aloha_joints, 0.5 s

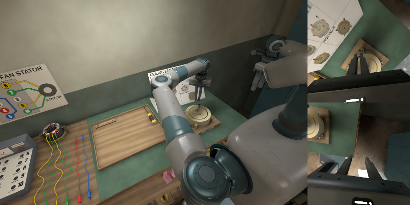R joints 99 85 -78 126 -77 106 -137, 397 -470 222, 0 0 -100, 0 -100 0, 52. L joints 93 -9 -92 69 -86 89 32, 590 -187 118, -1 0 -100, -73 -69 0, 10. Torso joints 651. Base. Camera -31 391 775, 72 -29 -63, -43 -90 -8
[1.622, -0.162, -1.605, 1.206, -1.506, 1.551, 0.553, 0.08, 1.730, 1.482, -1.363, 2.202, -1.340, 1.855, -2.388, 0.40, 0.651, 0.000, 0.000, 0.000]

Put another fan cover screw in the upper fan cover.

[1.571, -0.212, -1.643, 1.171, -1.550, 1.500, 0.592, 0.00, 1.730, 1.482, -1.363, 2.203, -1.340, 1.855, -2.387, 0.40, 0.651, 0.000, 0.000, 0.000]
